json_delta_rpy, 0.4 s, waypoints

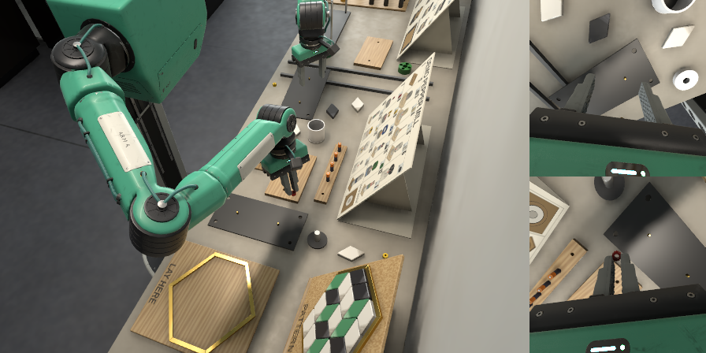R 494 -160 100, 17 -13 -98, -59 -80 0, 10. L 418 249 131, 0 0 -100, -64 -77 0, 61. Base. Camera 764 -790 975, -31 57 -77, 92 37 -10

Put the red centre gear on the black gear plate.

{"right": {"position": {"x": -118.4, "y": 100.1, "z": 18.8}, "rotation": {"roll": 0.0, "pitch": 0.2, "yaw": 23.8}, "grip": 0.00}, "left": {"position": {"x": 0.0, "y": 0.5, "z": -0.2}}, "base": {"forward": 0.0, "left": -0.1, "turn_left": 0.0}}
